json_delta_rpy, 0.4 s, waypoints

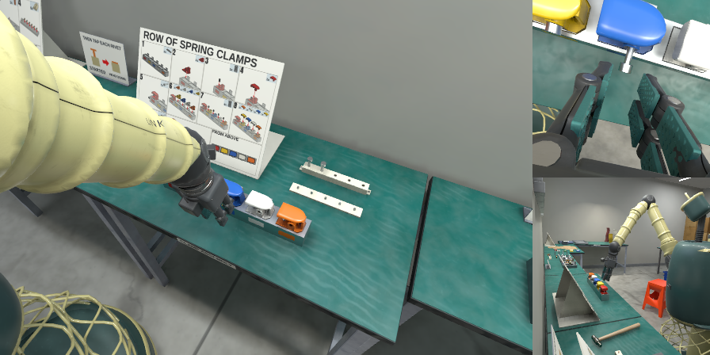R 580 -252 87, 24 7 -97, 27 -96 0, 30. Base. Camera 377 -571 637, 48 42 -77, 67 -74 1

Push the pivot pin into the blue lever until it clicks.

{"arm": {"position": {"x": 15.0, "y": 1.4, "z": 79.9}, "rotation": {"roll": -1.3, "pitch": 4.0, "yaw": -25.8}, "grip": 0.55}}
